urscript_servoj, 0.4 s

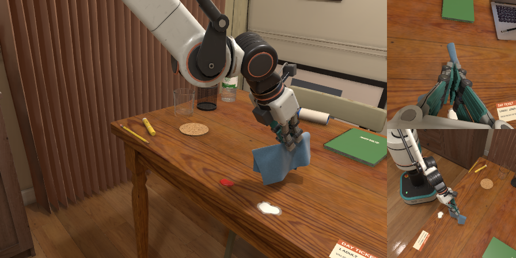R joints 72 53 136 13 56 158, 340 -785 879, 35 -48 -81, -81 -59 0, 2. Torso joints 105. Camera -335 -590 1197, 91 5 -41, 6 -100 3
servoj([1.2495, 0.9251, 2.3802, 0.2207, 0.9713, 2.7620])
rq_move(250)
set_torso([0.105])

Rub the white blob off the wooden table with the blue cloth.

servoj([1.3290, 0.8311, 2.5021, 0.2097, 0.9986, 2.7603])
rq_move(255)
